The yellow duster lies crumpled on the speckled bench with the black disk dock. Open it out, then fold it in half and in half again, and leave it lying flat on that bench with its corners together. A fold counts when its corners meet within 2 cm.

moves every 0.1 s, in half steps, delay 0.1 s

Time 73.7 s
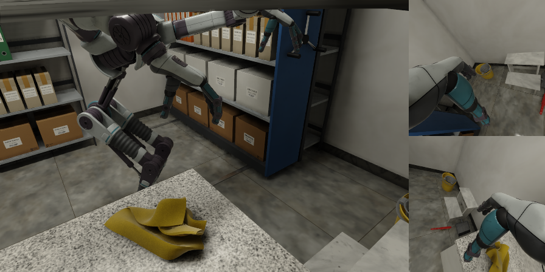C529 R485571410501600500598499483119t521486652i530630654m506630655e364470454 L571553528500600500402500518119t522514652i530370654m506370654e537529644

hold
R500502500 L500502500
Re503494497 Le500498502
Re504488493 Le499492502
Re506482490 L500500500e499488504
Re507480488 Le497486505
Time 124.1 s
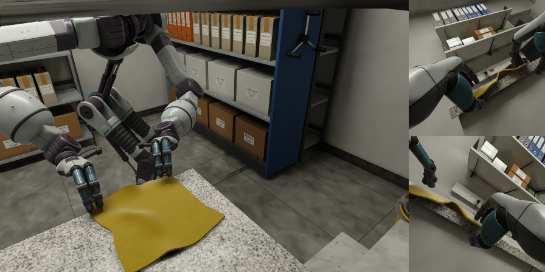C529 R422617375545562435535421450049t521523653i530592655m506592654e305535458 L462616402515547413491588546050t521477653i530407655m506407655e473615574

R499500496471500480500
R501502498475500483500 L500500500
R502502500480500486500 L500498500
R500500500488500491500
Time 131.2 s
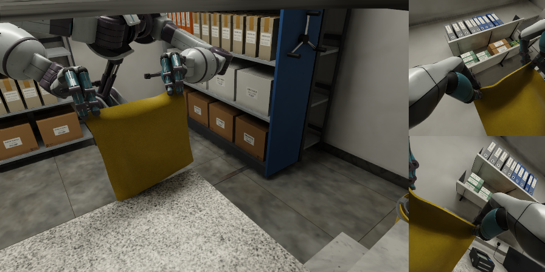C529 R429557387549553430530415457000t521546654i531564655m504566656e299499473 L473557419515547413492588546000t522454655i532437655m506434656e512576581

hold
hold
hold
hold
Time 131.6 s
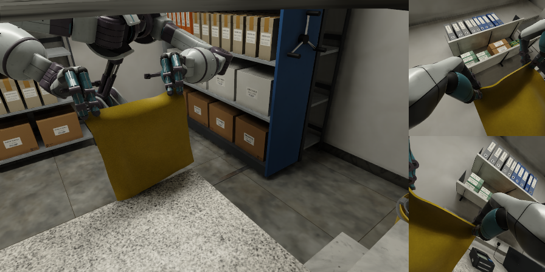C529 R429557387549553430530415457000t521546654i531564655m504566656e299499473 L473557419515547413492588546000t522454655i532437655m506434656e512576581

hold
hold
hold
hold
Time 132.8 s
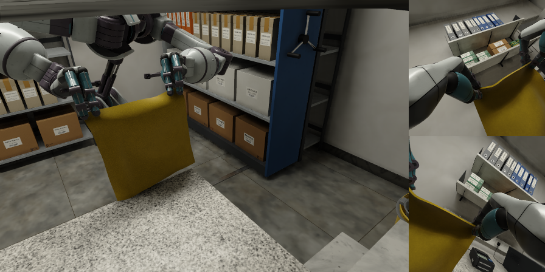C529 R429557387549553430530415457000t521546654i531564655m504566656e299499473 L473557419515547413492588546000t522454655i532437655m506434656e512576581

hold
hold
hold
hold
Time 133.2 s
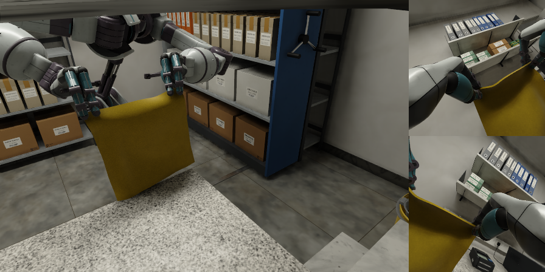C529 R429557387549553430530415457000t521546654i531564655m504566656e299499473 L473557419515547413492588546000t522454655i532437655m506434656e512576581

R499496502 L497496503
R496492507 L496492507
R491486512 L493488512
R489484515 L491486514
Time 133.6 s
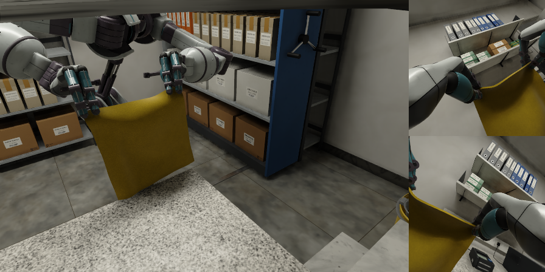C529 R428556388549553430530415457000t521546654i531564655m504566656e299498474 L472556420515547413492588547000t522454655i532437655m506434656e512576582

R491494512 L489494515
R494510510 L492508510e501504506
R497524503 L497524503e495514505
R500534498 L499534496e491522504
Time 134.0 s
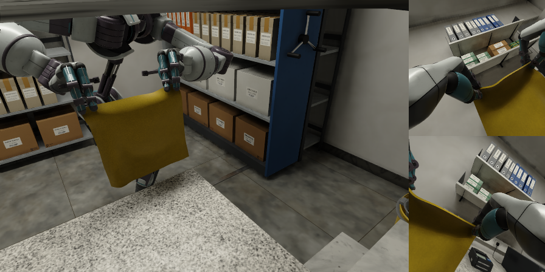C529 R426556391549552430530415457000t521546654i531564655m504566656e297498477 L470556423515547413492588546000t522454655i532437655m506434656e513576583

R504534493 L504536491e488526501
R507530488 L509530488e489522496
R511522479502500501500 L514520482e490512492
R515514476 L515512476e491504488
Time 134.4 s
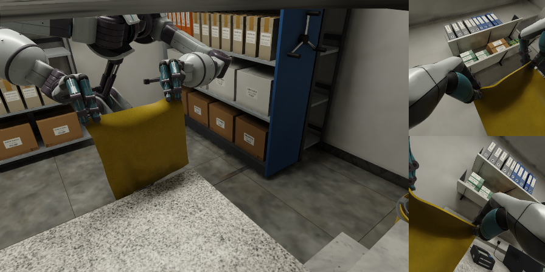C529 R427563389549553430530415457000t521546654i531564655m504566656e298502473 L472563420515547413492588547000t522454655i532437655m506434656e510581583

R517506475 L516506474e490498486
R515504476 L515504476e490498486
R512502481 L512502483e493498489
R507502488 L509502488e496500493
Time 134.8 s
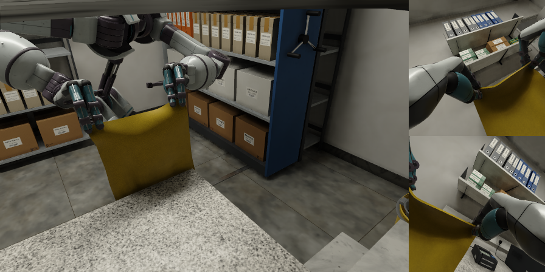C529 R431564384549553431530415456000t522546654i531564655m504566656e301503468 L475564415515547413492588547000t522454655i532437655m506434656e508581580

R505500495 L505500495e499500496
Le500500498
hold
hold
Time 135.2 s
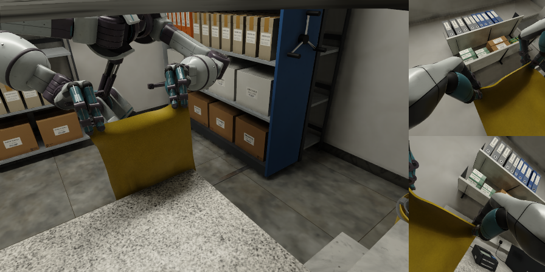C529 R431565382548553431530415456000t522546654i531564655m504566656e302504466 L476565414515547413492588546000t522454655i532437655m506434656e508581580

hold
hold
hold
hold
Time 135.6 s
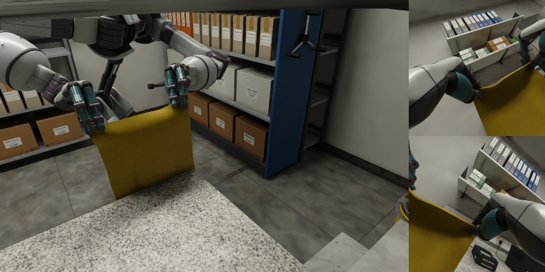C529 R431565382548553431530415456000t522546654i531564655m504566656e302504466 L476565414515547413492588546000t522454655i532437655m506434656e508581580

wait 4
R501498498 L502502500
R503496497 L503504497
R509496494 L509508494
R512496491 L512510491
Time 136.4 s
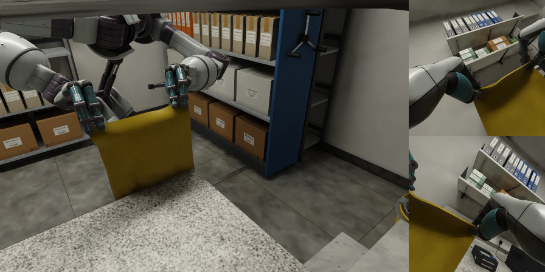C529 R432564382548553431530415456000t522546654i531564655m504566656e303504466 L476565414515547413492588547000t522454655i532437655m506434656e508581580

R517500484 L517510486
R520504479 L520510479e491502490
R521510476 L521512475e490502486
R523516474 L523516474e486506485
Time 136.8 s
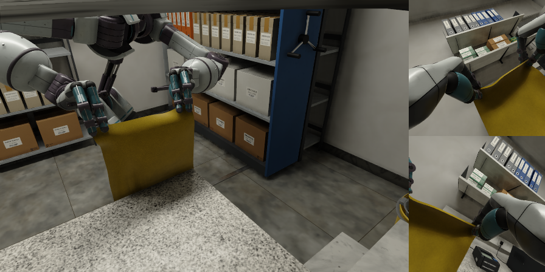C529 R435564379548553431530415456000t522546654i531564655m504566656e305505462 L479567411515547413492588546000t522454655i532437655m506434656e506582578

R522520472 L525520474e482512486
R522524472 L523524474e482512484
R521530475498500499500 L521530475e486508485
R519532477 L519532477e489502486
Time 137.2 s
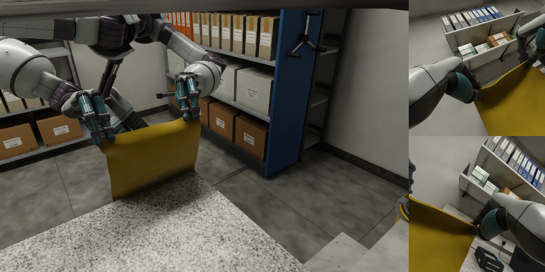C529 R441569373549553431530415456000t522546654i531564655m504566656e311510453 L485572404515547413492588547000t522454655i532437655m506434656e502584574

R517532477498500499500 L519532477e485508487
R518534479 L518534479e478516487
R516534480498500499500 L518536479e480514486
R516532482498500499500 L518530481e485506487
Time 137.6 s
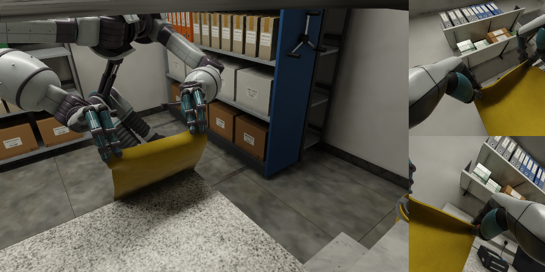C529 R444575368549552430530414458000t522546654i531564655m504566656e315514449 L488578400515547413492588547000t522454655i532437655m506434656e500586572

R513526485 L513526485e487506489
R510516489 L508516490e488508493
Le493506496
R500502500
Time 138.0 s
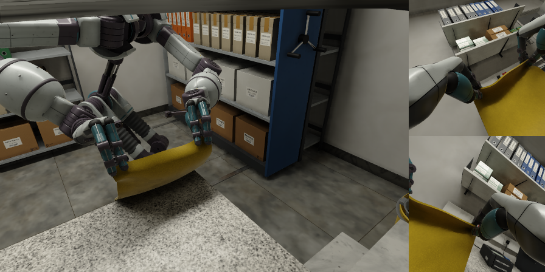C529 R447581365550551429529414459000t522546654i531564655m504566656e319517444 L491584396515547413492588547000t522454655i532437655m506434656e496588569

L500500502
hold
hold
hold
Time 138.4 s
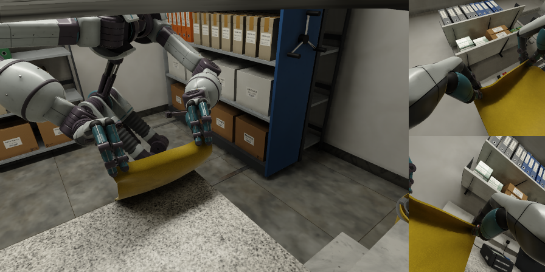C529 R447581365550551429529414459000t522546654i531564655m504566656e319517444 L491584397515547413492588546000t522454655i532437655m506434656e496588569

L500500500
R500496500 L500498500
R500492500 L500494500
R500488500 L500486500
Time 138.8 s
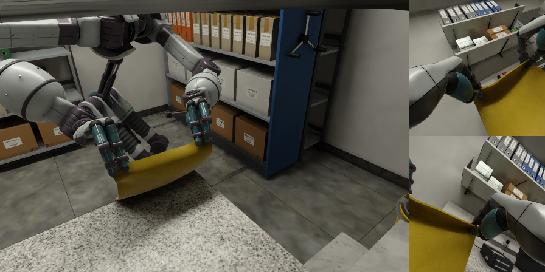C529 R447581365550551429529414459000t522546654i531564655m504566656e319517444 L491584397515547413492588546000t522454655i532437655m506434656e496588569

R500480500 L500478500
R500472500 L500472500e516472498
R500468500 L500468500e518468498
R500468500 L502466500e518468498
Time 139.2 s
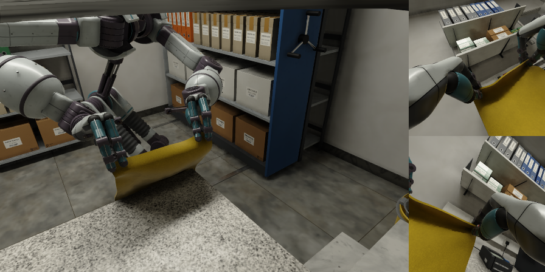C529 R447577365550551429529414459000t522546654i531564655m504566656e318516445 L491580396515547413492588546000t522454655i532437655m506434656e498584569

R500468500498500499500 L502466500e516470496
R500470500 L500468500e516470496
R502472500 L500470500e514472497
R502476500 L502476500e510478498
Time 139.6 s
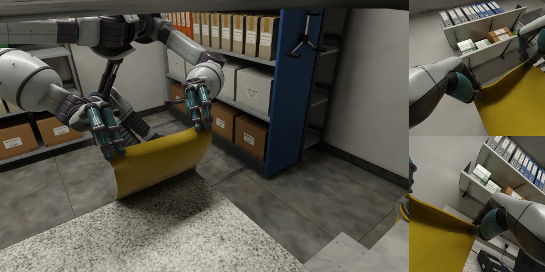C529 R447570365550550429529413459000t522546654i531564655m504566656e316514447 L491573396515547413492588547000t522454655i532437655m506434656e502578569

R500482500 L500484500e506486499
R498490500 L500492500e504492499
R500496498 L500496500e502496500
Le500498500
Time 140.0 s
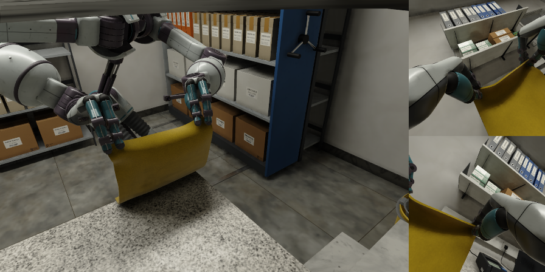C529 R447566365550550429529413459000t522546654i531564655m504566656e315512448 L491569396515547413492588547000t522454655i532437655m506434656e503575568

hold
hold
L500500500
hold
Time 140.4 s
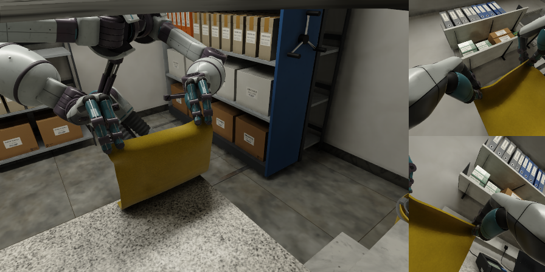C529 R447566365550550429529413459000t522546654i531564655m504566656e315512448 L492569396515547413492588547000t522454655i532437655m506434656e503574568

hold
hold
hold
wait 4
R499510502 L500508500
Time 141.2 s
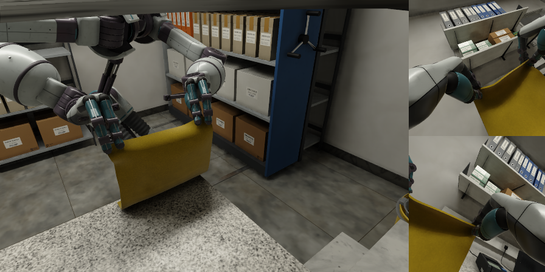C529 R447566365550550429529413459000t522546654i531564655m504566656e315512448 L491569396515547413492588547000t522454655i532437655m506434656e503574568

R499520502 L499520502
R499536502 L499536502e487532505
R499548504 L500548502e483542506
R497558507498500499500 L499556504e477550507
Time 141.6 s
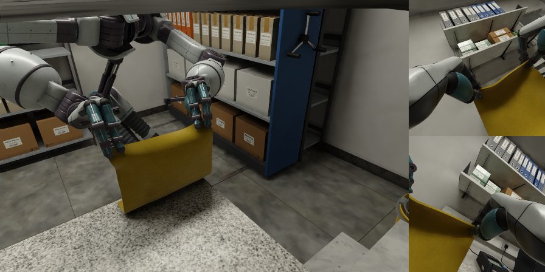C529 R447570365550550429528413459000t522546654i531564655m504566656e316514447 L491573397515547413492588547000t522454655i532437655m506434656e502578569

R496560509495500497500 L497558507e476552510
R495560512495500497500 L496556509e474550512
R493560514497500497500 L495556512e475550514
R493558516495500497500 L493554514e477546516
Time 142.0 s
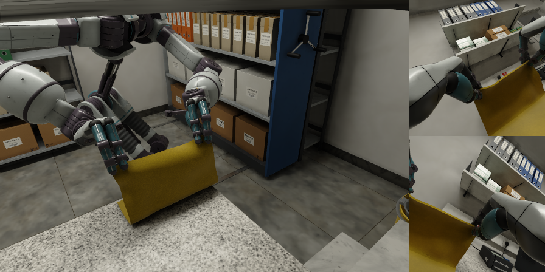C529 R446582367551547428527412462000t522546654i531564655m504566656e319519444 L491585398515547413492588547000t522454655i532437655m506434656e497589571

R492556516 L493552514e487534515
R492552516498500499500 L495546514e497520515
R492548516497500497500 L493542516e497518515
R493544516 L493538516e492524516
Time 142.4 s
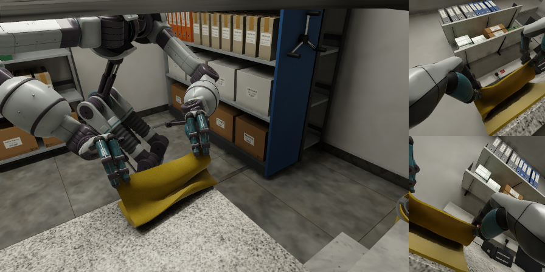C529 R444594370552544426525410464000t522546654i531564655m504566656e323524440 L490596401515547413492588546000t522454655i532437655m506434656e494596574

R493538514498502499500 L493534514e489526513
R495528512 L494526510e490520511
R497520507498500500500 L496518507e494512508
R499510502 Le497506505
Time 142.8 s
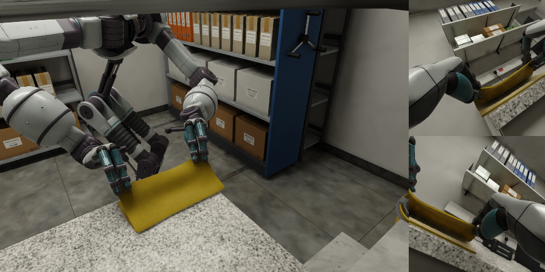C529 R443603374552541425523409466000t522546654i531564655m504566656e327527437 L488603404515547413492588546000t522454655i532437655m506434656e491601577

R500504502500500500500 L500504502
hold
hold
R499504502 L500504502
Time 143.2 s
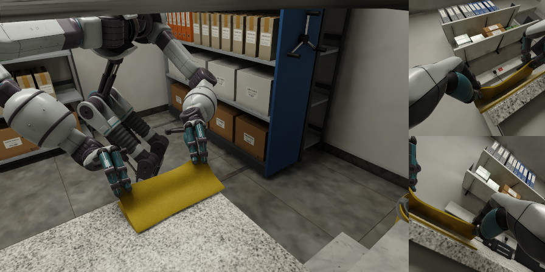C529 R443603374552541425523409467000t522546654i531564655m504566656e327528437 L488604404515547413492588546000t522454655i532437655m506434656e491602577

R499508504 L500508502
R497512507 L501512504
R497514507 L503512503
R497514507 L503512503
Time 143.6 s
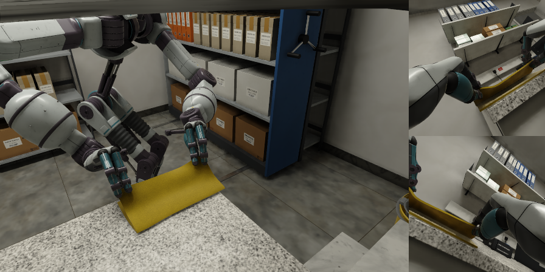C529 R443605375552541425523409467000t522546654i531564655m504566656e328528436 L488605405515547413491588547000t522454655i532437655m506434656e490603578

R499512506 L501510504e499504502
Le500502502
R500502500
hold
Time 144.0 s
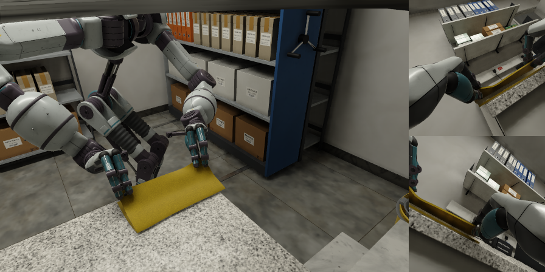C529 R442607376552541425523409467000t522546654i531564655m504566656e329529435 L489607405515547413492588546000t522454655i532437655m506434656e490604579

hold
Lt503464485
Rt503525490i498484493m502491495 Lt502472489i497515493m500509494
Rt501509496i499500498m501501497 Lt500490495i498500498m500499497
Rt500496499i499512500m501509498 Lt499504499i499489500m500491499
Rt500494500i499511499m500509499 Lt500508499i500485500m500491499
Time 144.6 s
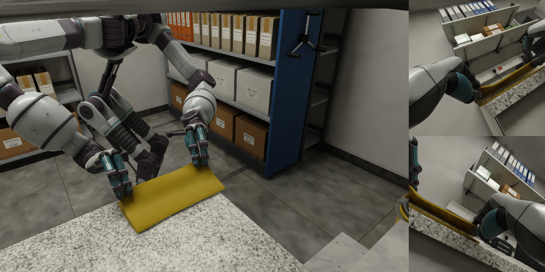C529 R442607376552541425524409467001t522546653i531566656m505568655e329529435 L488607405515547413492588546000t522453654i530434656m506432655e490604579

Rt500492501i499510499m501508500 Lt500509500i500490499m500492499
Rt500496501i500504500m500503501 Lt500505500i500496499m500497500
Ri500501500 Lt500501500i500501499
Ri500499500m500499500 Li500502500
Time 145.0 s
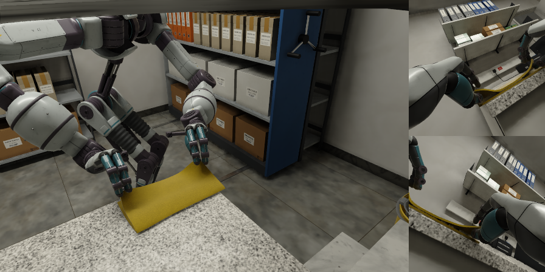C529 R442607376552541425524409467018t521539653i530578654m506577654e329529435 L488607405515547413492588546019t522461653i530422654m506423654e490604579

Lm500501500
Ri500499500
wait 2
R497500505t500497500i500503500m500503500 L497500505t500504500i500496500m500496500
R492500508t500494500i500506500m500506500 L495500512t500507500i500492500m500492500
R489498513t500491500i500509500m500509500 L494500518t500510500i500489500m500490500
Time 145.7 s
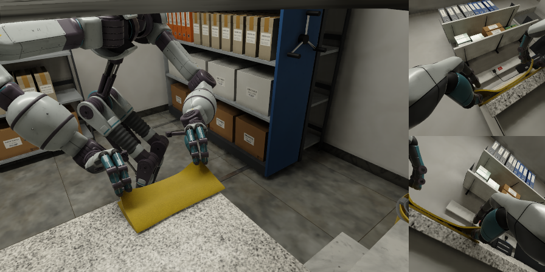C529 R442607376552541425524409467020t522538654i530578654m506578654e329529435 L488607406515547413492588547021t522463653i530422654m506421654e490605579

R487498515t500489500i500511500m500510500 L493500522t500510500i500489500m500490500
R488500517502500501500t500488500m500508500 L491498523t500508500m500493500
R488502517505500503500t499488500m500505500 L489500521504500499500t500507500e527484518
R490502519512500507500t498488500 L486498520509500502500t499507501
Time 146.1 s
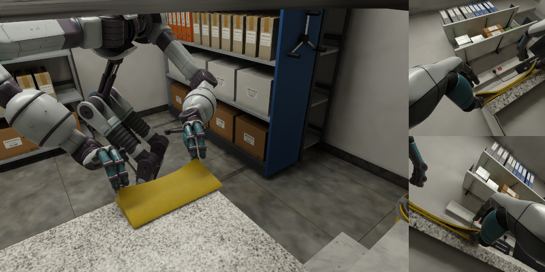C529 R439607380552542425524409466038t523531653i530590655m506589654e327528437 L486607411515547413491588547041t522471653i530409654m506410654e492605583

R492502520517500512500t498488500 L486502518515500503500
R494502518517500512500t498489500 L485504516517500502500t499506501e542452502
R497500513514500509500t500499500 L486502511513500501500e529466501
R498500509508500506500t500505500 Lt500499500e516480500
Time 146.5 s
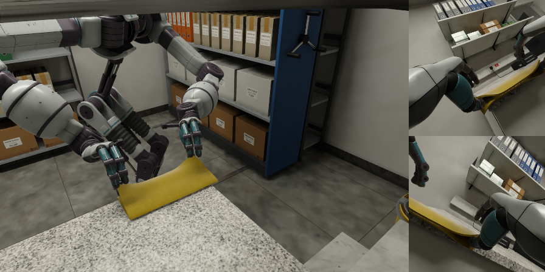C529 R438608384548553431530416456051t521519653i530590655m506591654e323523440 L483608415514556418490583555048t521478654i530409654m506409654e500597585

L498500500504500501500t500497500e508490498
Rt500504500 Le502496500
hold
hold
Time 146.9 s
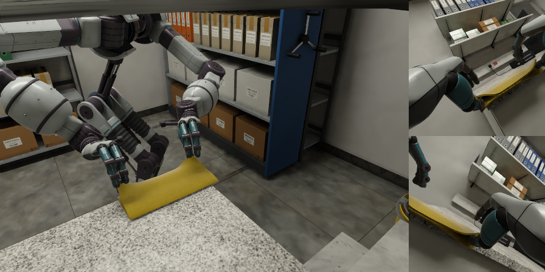C529 R438608385547556432532417454046t521524653i530590655m506591654e321521442 L482608415514558420490582557046t521475654i530409654m506409654e502595585

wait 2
R499498502502500501500t500498500i500503500m500503500 L497498505t500501499i500499500m500498500
R496494507t500495500i500506500m500506500 L496496509502500500500t500505499i500495500m500495500e506498507
R493490514505500503500t500491500i500509500m500509500 L495492512504500501500t500508500i500492500m500492500e508496508
R492490516507500504500t500491500i500508500m500508500 L493490514506500501500t500509500i500491500m500491500e510492508
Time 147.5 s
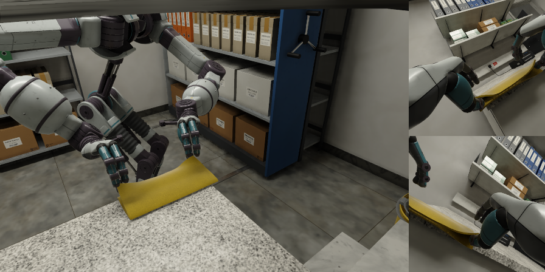C529 R437607385547557432533418453050t521523653i530593655m506594655e321520442 L482607416514558420490581557049t521477653i530407654m506407654e503595585

R492492516507498504500 L489492515e510492508
R491496514 L488498511504500501500e506498507
R496508511502500501500i500501500 L486508503e492512502
R502520508 L487518497e480526501
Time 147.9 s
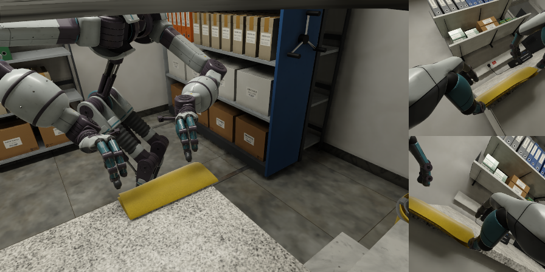C529 R435606389546561435535421450067t521514653i530601655m506602655e318516445 L480606419514561422489579560066t521485653i530399654m506398654e505594587

R504532501 L490530494e475532500
R504538499 L494540493e475532500
R505540497 L496540493e475530498
R507538494 L496536491e474528496
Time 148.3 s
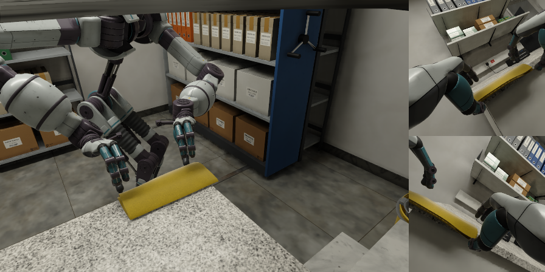C529 R436612390545561435535421450067t521514653i530601655m506602655e321519442 L478612418514561422489579560067t521485653i530398654m506398654e500599587

R512526489 L502526483e477518489
R514514482 L505514476e481506480
R514504480 L506502474e487498478
R513502485 L505500478e490496482
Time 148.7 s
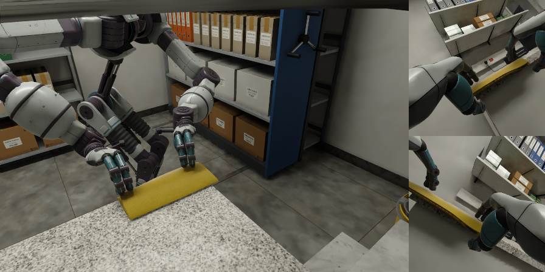C529 R438617387545561435535421450067t521514653i530601655m506602655e325523438 L478617414514561422489579560067t521485653i530398654m506398654e495603584

R506500492 Le496498491
hold
R500498500
hold
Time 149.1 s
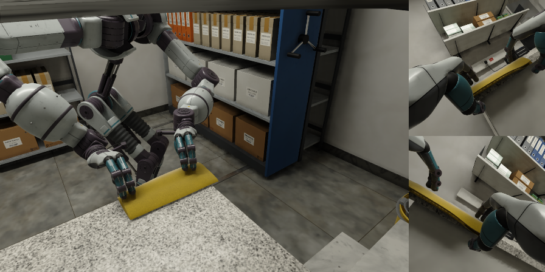C529 R440618385545562435535421450067t521514653i530601655m506602655e327524437 L479617412514561422489579560067t521485653i530398654m506398654e494603582

R500502500 L500502498
R500506500 L500506498
R500510500 L500512500
R500514500 L500516502
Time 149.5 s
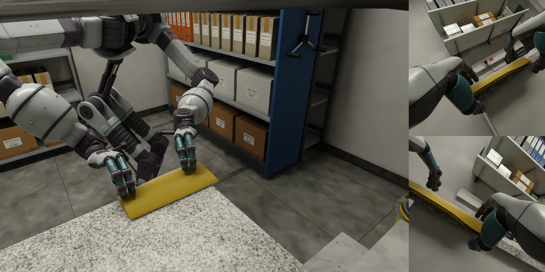C529 R440618385545561435535421450067t521514653i530601655m506602655e327524437 L479618411514561422489579560067t521485653i530398654m506398654e494603582

R500514500 L500516500
R499510496 L499512496
R496508493 L496506493
R492506483 L491504488m500501500
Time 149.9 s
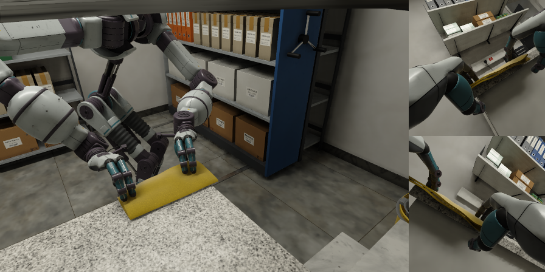C529 R440620385545561435535421450068t521514653i530603654m506602655e328525436 L479620411514561422489579560067t521485653i530398654m506397654e491606582

R488504476 L487504480i499501500
R486504475m500499500 L484504477
R486504475i499498500 L486504477m500502500
R489504478i499497500m500498500 L487504480i500502501
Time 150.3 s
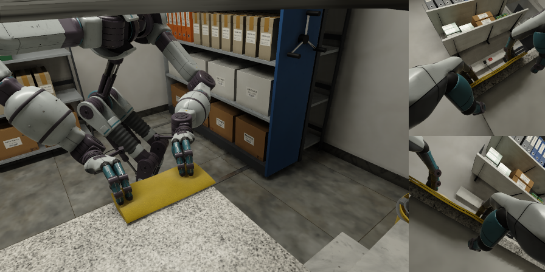C529 R438620381546561435535421450069t521514653i530603654m506603655e328524436 L476620408514561422489579560068t521486653i529397654m506397654e489606579

R492504481 L490502484
R495500489 L496498491502500500500
R495494497 L500494498i501502500
R495486503498500499500i500497501m500498500 L503486512
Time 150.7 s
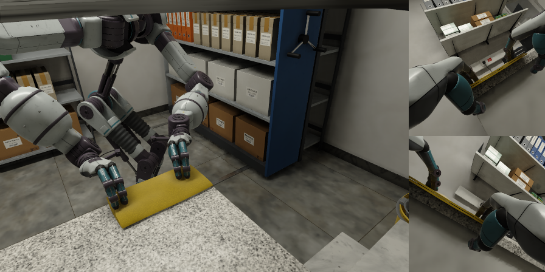C529 R436620378546561435535421450068t521514653i530603654m506602655e327524437 L474620405514561422489579560067t521486653i529398655m506398654e487606576

R491482506493500496500i500497500 L502480524
R490484511488500491500i500499500m499500500 L502480543e539486534
R491490512483500488500i500501500m500501500 L503486555i500499499m500499500e544488545
R492496510480500486500i500502500 L516482558502504500500
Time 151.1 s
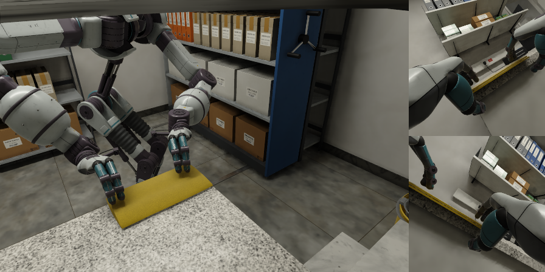C529 R434617379548556432532417454066t521514653i529599655m506601655e325523438 L474617411514561422489579560066t521486653i530399655m506399654e492604580

R495500505480500486500 L531476554502508501500i500499500
R497500503483500488500 L547466553504510501500
R499500502485500489500 L558460552504510501500e576434552
R498500500486500491500 L567454548504512501500e576422550
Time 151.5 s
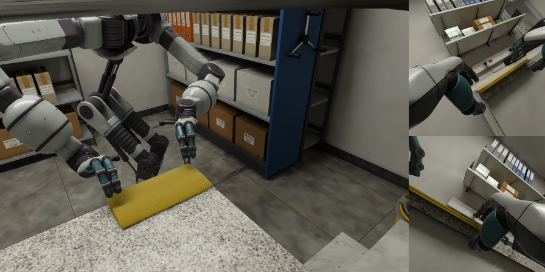C529 R433616381552542426524409466067t521514653i529601655m506602655e328529436 L480612422511563423492578562067t521486653i530398655m506398654e504598592

R500500500488500493500 L576456542504514501500e569418547
R500502500490502492500 L587454531504518501500
R500502500490500494500 L592456525504518501500
R500500500493500496500 L583460519504516501500
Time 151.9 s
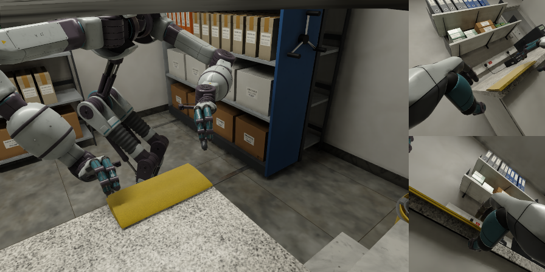C529 R433615381555531422518405474067t521514653i529601655m506602655e332533434 L495602431503565424498576565067t521486653i530398655m506398654e518581601

R500500500495500495500e516506490 L563470516504512501500
Re516500490 L535482508502508501500
hold
L500500500
